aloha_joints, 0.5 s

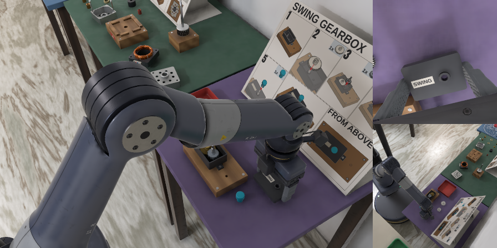R joints -11 47 71 0 63 0, 580 103 853, 0 0 -100, 20 -98 0, 81. Torso joints 430. Camera 296 -266 1564, 15 65 -75, 95 -30 -7
[-0.195, 0.812, 1.235, -0.001, 1.093, -0.004, 0.74, 0.430]

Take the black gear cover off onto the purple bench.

[-0.196, 0.824, 1.247, -0.001, 1.069, -0.002, 0.65, 0.430]
